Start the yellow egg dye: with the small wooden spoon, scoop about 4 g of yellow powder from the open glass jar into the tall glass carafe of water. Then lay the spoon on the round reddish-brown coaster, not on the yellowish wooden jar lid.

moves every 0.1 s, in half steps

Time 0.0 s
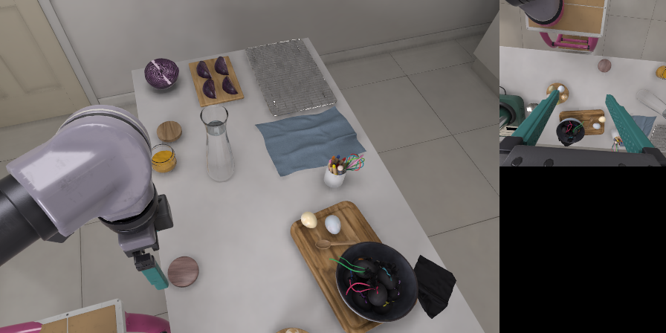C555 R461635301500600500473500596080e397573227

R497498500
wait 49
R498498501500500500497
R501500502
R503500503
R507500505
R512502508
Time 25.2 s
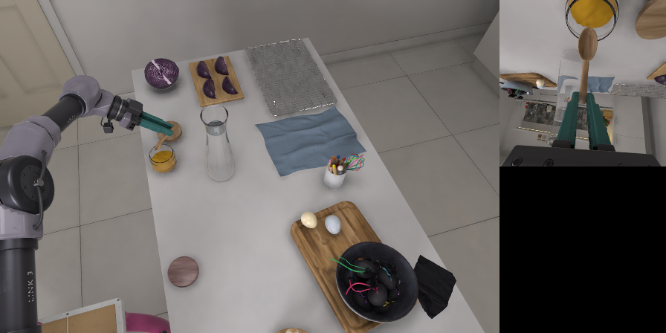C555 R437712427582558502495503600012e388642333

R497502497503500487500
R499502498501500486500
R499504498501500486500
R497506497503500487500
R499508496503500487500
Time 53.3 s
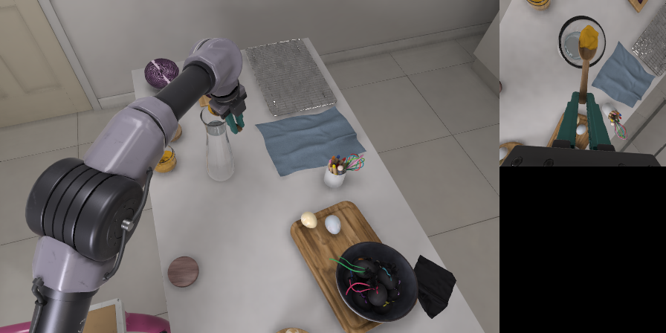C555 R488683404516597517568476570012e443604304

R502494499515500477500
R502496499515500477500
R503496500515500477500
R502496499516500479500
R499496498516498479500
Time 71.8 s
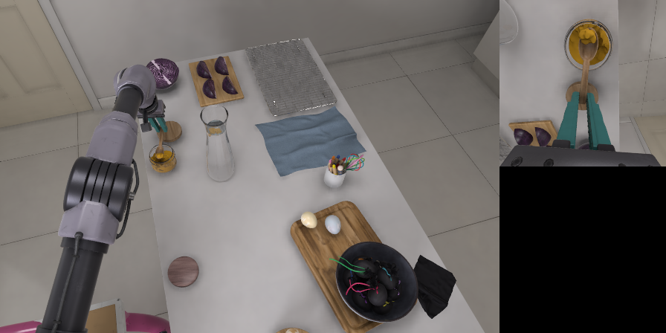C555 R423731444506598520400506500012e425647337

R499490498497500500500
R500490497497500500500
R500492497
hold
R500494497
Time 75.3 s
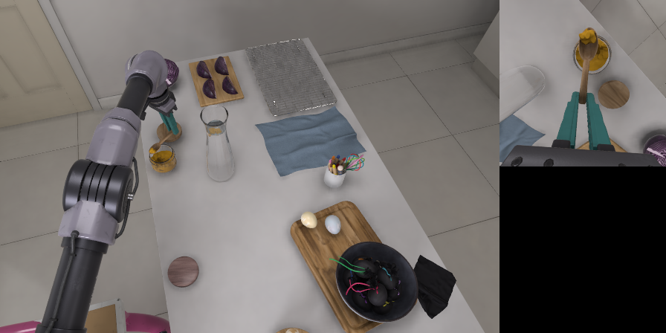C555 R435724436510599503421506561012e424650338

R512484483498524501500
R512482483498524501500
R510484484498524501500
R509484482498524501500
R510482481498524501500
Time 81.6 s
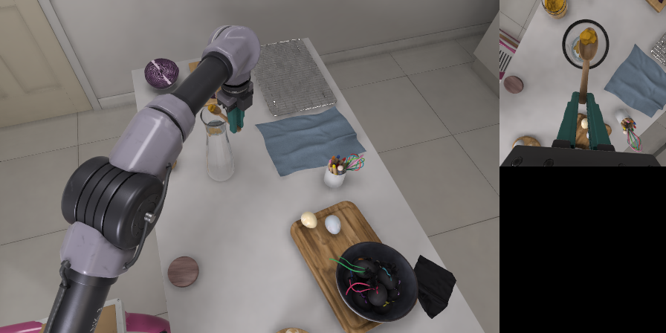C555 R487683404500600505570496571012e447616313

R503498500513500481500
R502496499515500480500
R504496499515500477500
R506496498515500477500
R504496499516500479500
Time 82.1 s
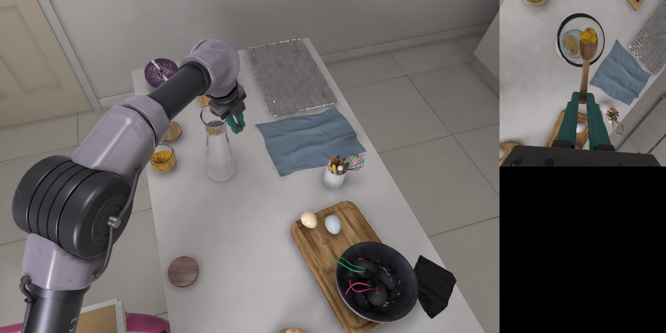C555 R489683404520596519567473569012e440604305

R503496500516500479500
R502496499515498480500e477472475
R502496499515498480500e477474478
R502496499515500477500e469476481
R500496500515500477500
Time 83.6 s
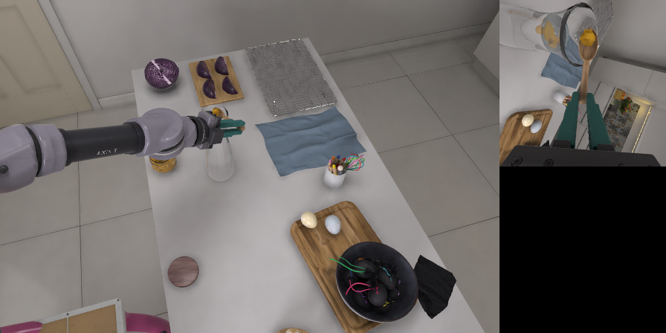C555 R490682405563554556531417546012e395600305

R499490498518498480500e369598558
R502488499519498479500e388606553
R503490500519498476500e409606546
R502492499518498478500
R503494497518498480500e444598536
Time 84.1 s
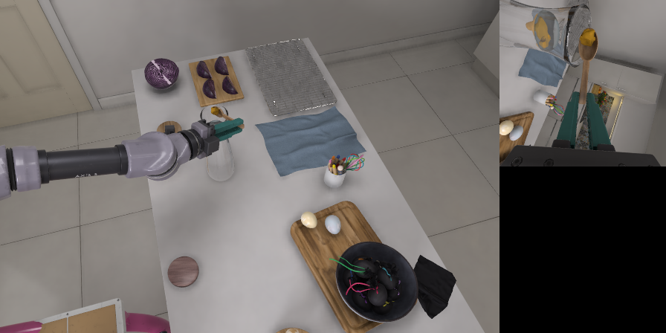C555 R490680406569532565513406532012e367625318

R503496497518496480500e456592531
R500496497519496479500e465588526
R500496497520498481500e472584523
R500496497519498482500e478580521
R500498497519496482500e484576518
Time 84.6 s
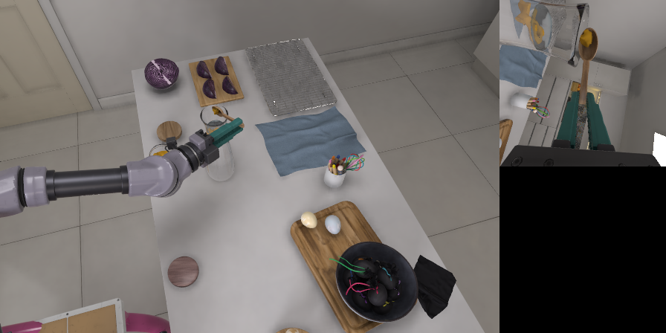C555 R489679406570507571495401515012e358648324

R499498496519496482500e491572518
R499498496519496482500e494564515
R497498497517498483500e500554513
R500498497514498486500e502546512
R500496497512498490500e503540510
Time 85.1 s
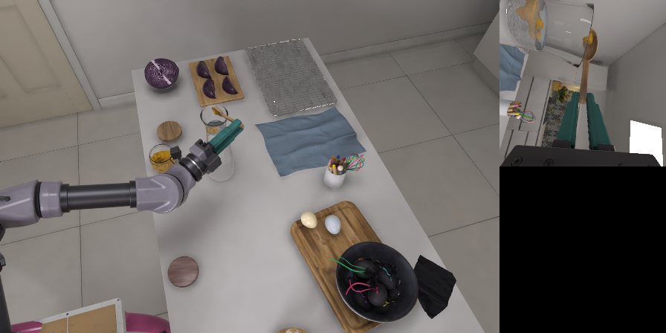C555 R489679405568486572481402500012e357664328

R500496497509498492500e502532506
R499498498506498495500
R499498498505498496500
R499498498503500497500
hold
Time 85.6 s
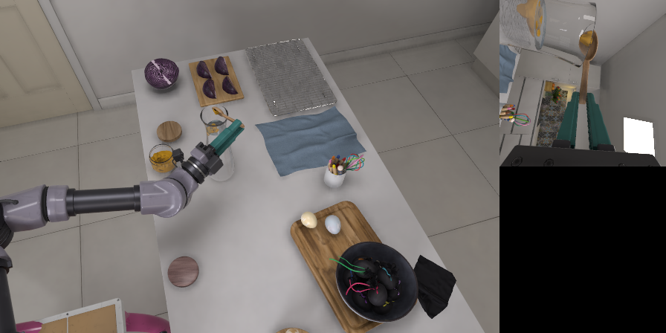C555 R489679405566480572477403495012e357670329

R497496497
hold
hold
hold
hold
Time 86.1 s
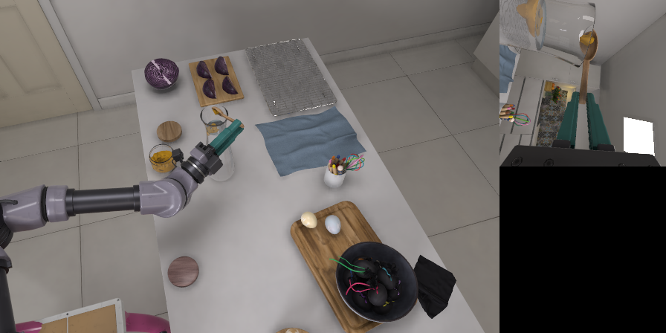C555 R489679405566480572477403495012e357670329

hold
hold
R499496498503498495500
R497494497507498489500
R497494497510496484500
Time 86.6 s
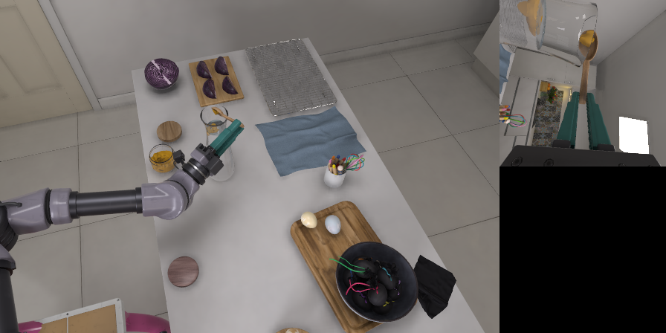C555 R489678405564475572472404491012e358674329

R496492498514496479500
R497492497514496476500
R497492497514494476500
R497492497515494477500e524590501
R495490497515496477500
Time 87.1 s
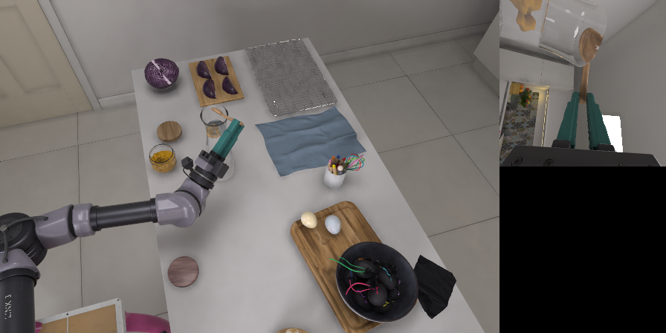C555 R488677405553453571453414478012e362696331

R495494497510496481500e523552499
R497494497510496487500e518524503
R499496496505498493500e511508504
hold
hold
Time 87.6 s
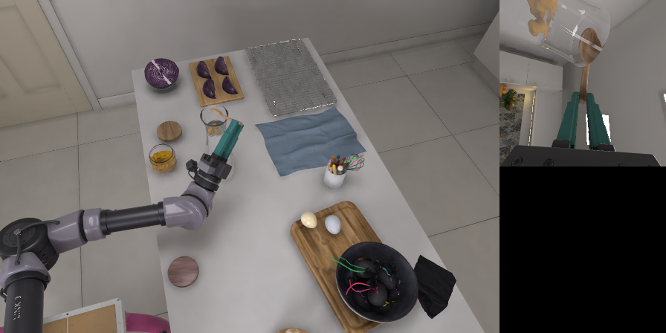C555 R488676405548445569447420473012e366704331

hold
hold
hold
hold
hold
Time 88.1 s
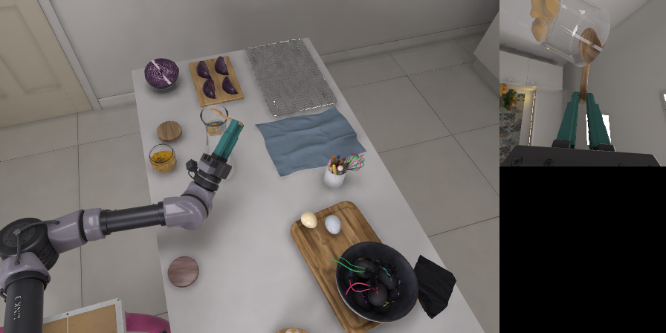C555 R488676405548446569447420473012e366704331

hold
hold
hold
R499496498
R499494498
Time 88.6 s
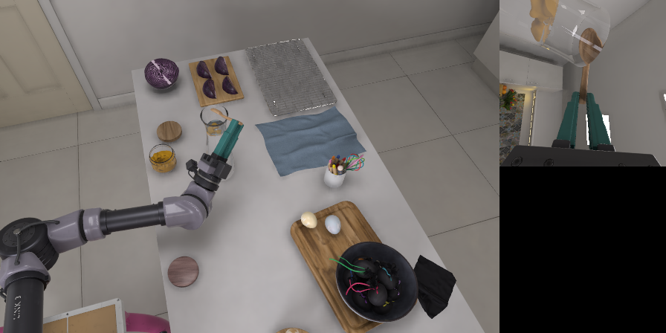C555 R488676405548446569447420473012e366704331

R499492498498502504500
R500490497495502507500
R497484497493504511500
R499478496489504514500
R499474496485506517500
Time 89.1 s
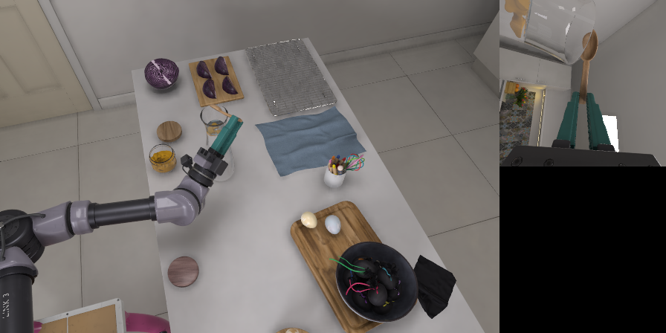C555 R488673405554455571454413481012e362693331

R499474496484506521500
R495476497482506522500
R493482495479506522500
R492488496479506522500
R491492495478506523500e487390472
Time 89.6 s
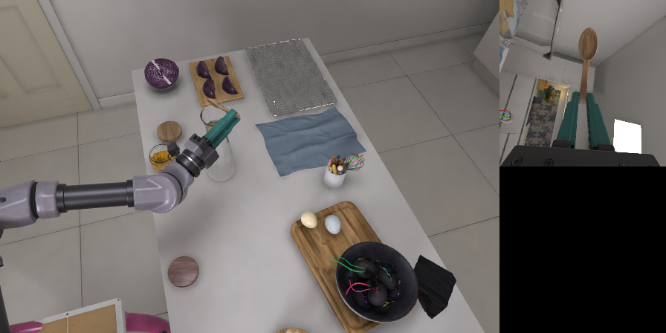C555 R487668404565480573472404499012e356664327

R487496497478504523500e493390467
R485498497478504523500
R485498497478506523500
R480498498475506523500
R477498498475504523500
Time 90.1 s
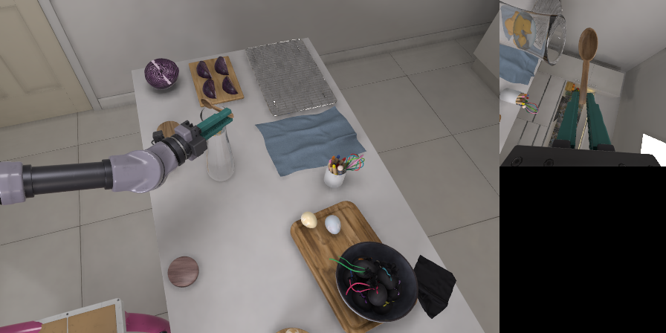C555 R483668404570511571493403521012e356634317

R475496497476504522500
R473494496475504520500
R472494497474502519500
R472494497473502514500
R470494501473502512500
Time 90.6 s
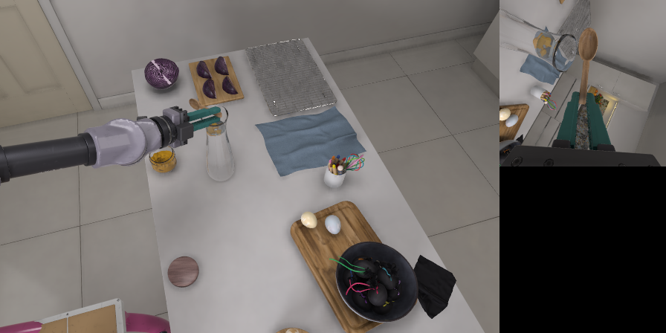C555 R475668404568538563509411544012e365609303

R467496504472502513500
R464500503472502513500
R457504504469504512500
R453508505468504511500
R454514507468504511500e535488502
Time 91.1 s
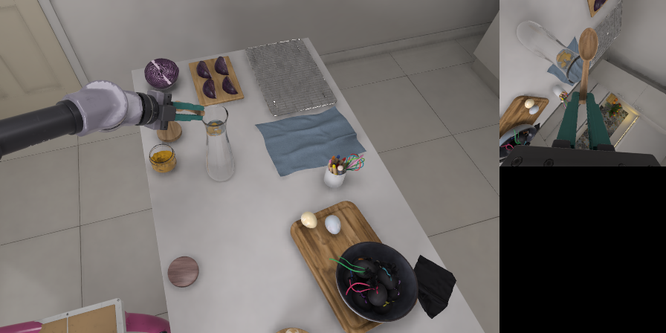C555 R464669406564561547519429567012e375599297

R455518508469504510500e531498513
R457518507471506508500e519510523
R458520506471506508500e510522531
R462522508472506507500
R468526508475508505500
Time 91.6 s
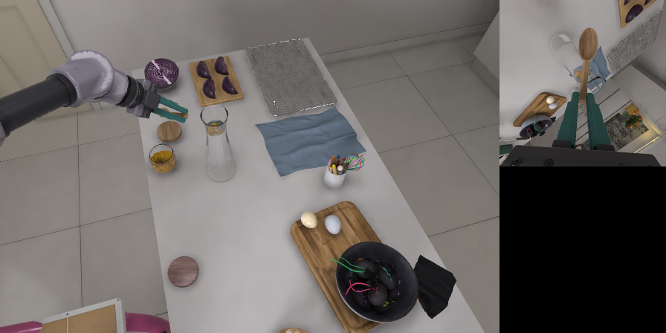C555 R453675409561576524528451583012e380603304

R471530508476508499500
R470532511476506496500
R470536514475506495500
R471540516475506492500
R473544517477504491500
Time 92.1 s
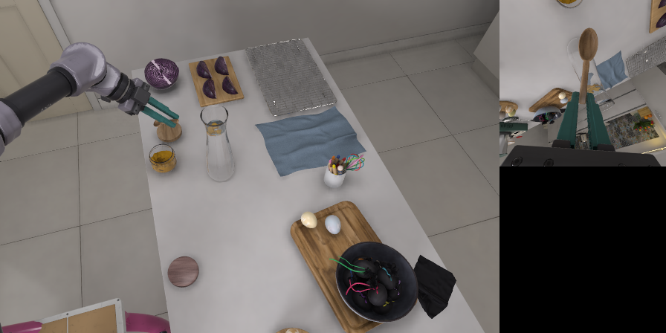C555 R445686413566576503531470590012e378618317

R474548516478504489500
R480550514480504488500
R482548512483502488500
R486546511484502487500
R490546510486502489500
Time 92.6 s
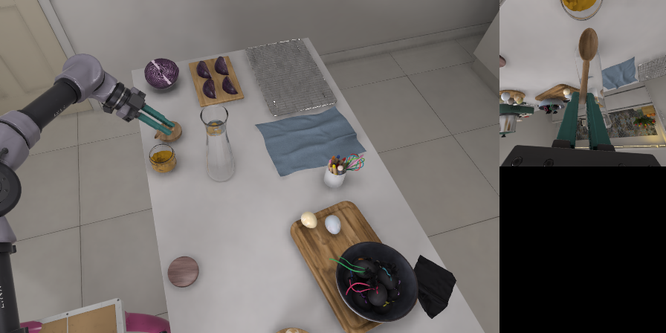C555 R440700417573567488531483594012e376639329

R492546509488502489500
R492542506490502488500
R489538506491502489500
R493530504494500489500
R496520501496500493500
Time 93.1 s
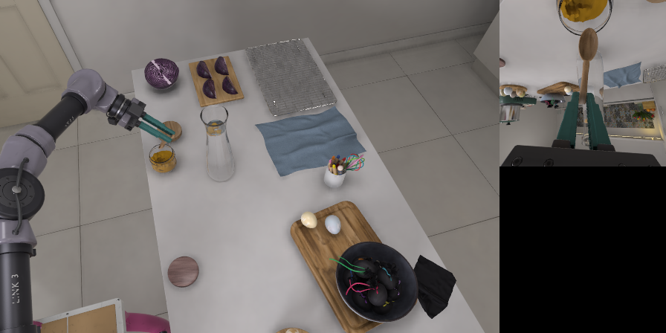C555 R438711419580558482531488594012e377657335

R497512500497500497500
R499506498499500498500
R496502498
hold
hold
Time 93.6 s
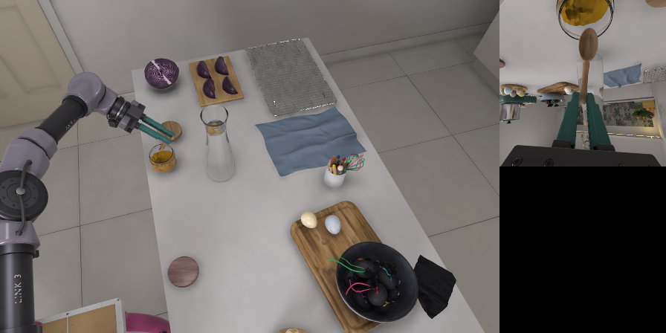C555 R438713420580557481531488594012e377660336

R500498497499500498500
hold
R499498498500500497500
R499498498500498497500
R499500498499498496500
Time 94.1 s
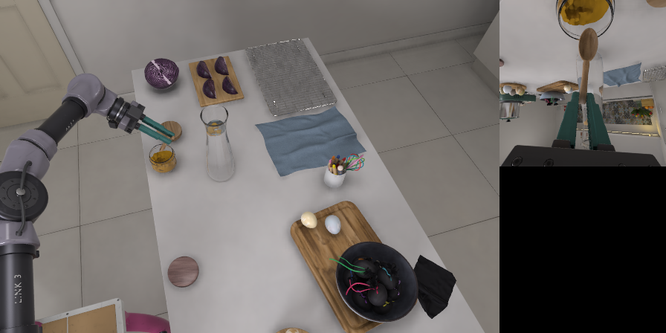C555 R438713420582555481530488595012e377661336

R499502498498498494500
R497504500499498493500
R497504500498496491500
R497504500498496491500
R496506501499498493500
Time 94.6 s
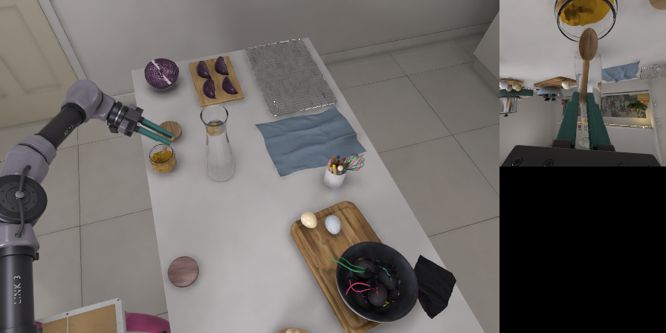C555 R437715420586548483526488596012e375665336

R497508500499498493500
R497508497498498494500
R496508498498498494500
R497508500499498496500
R499510498499498496500
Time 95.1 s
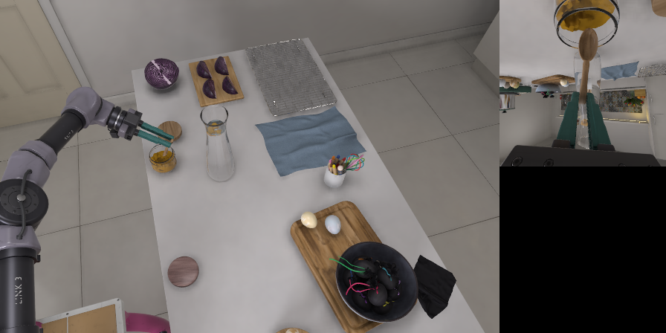C555 R437718421588544484524488596012e374669336

R499508498
R499508498500498497500
R500508497
R499510498
R499512498
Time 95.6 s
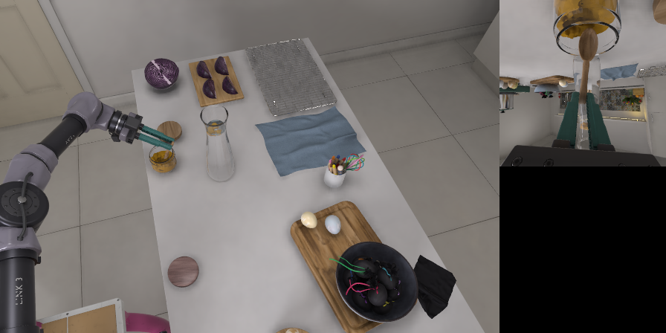C555 R437721421589542484523488597012e373671336

R497514497
R499512496
R497512497
R499510498
R499508498
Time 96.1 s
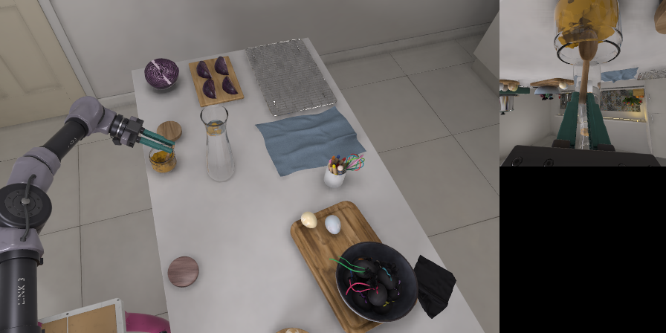C555 R436725421589542484523488597012e373674336

R499506498501502504500
R499508498502504509500
R502510496504504512500
R499510496505504516500
R496508495505506519500
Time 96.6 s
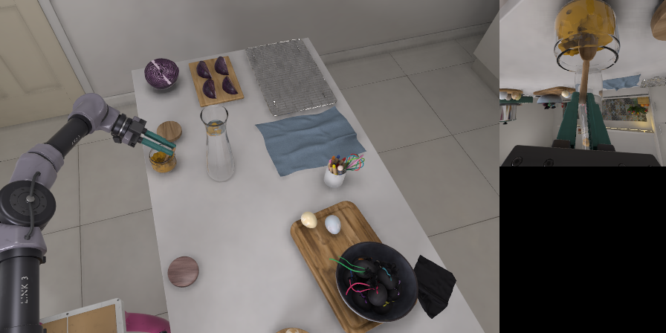C555 R436728421584552483527488595012e376672337

R496508495505506516500
R497506497504506515500
R496506498503506516500
R497506497503506516500
R498506494504504515500
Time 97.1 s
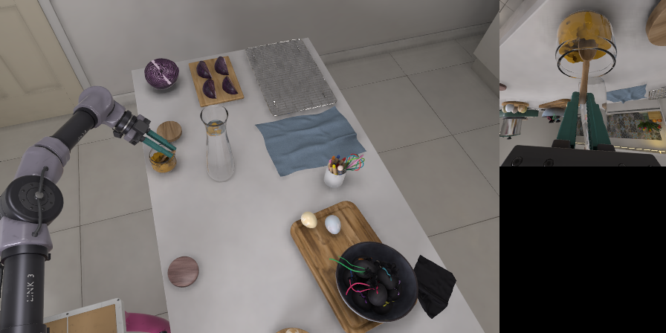C555 R436731420574564480534489593012e380668338

R499504496504504515500
R497502497501506514500
R500502497500506516500
R503500495501506514500
R503496495501506514500
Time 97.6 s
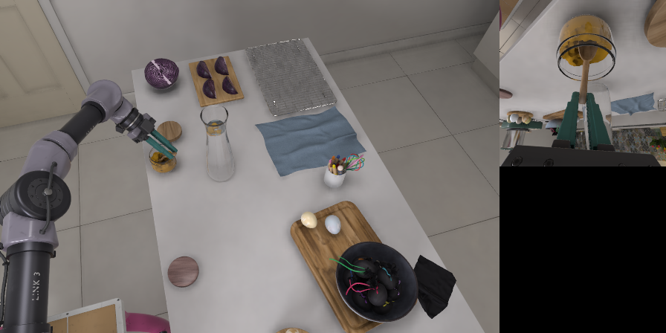C555 R436732420564574478541493591012e385665339

R503498495501506514500
R505498493501506514500
R502496493503504516500
R503496495503504516500
R505496493503504516500
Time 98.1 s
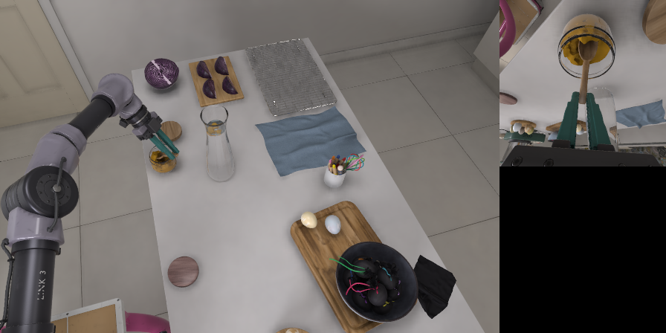C555 R437732419551582476545498589012e391660339

R505498493503502516500
R506498495503502516500
R505498496503502516500
R503500495503502516500
R505498493504502515500
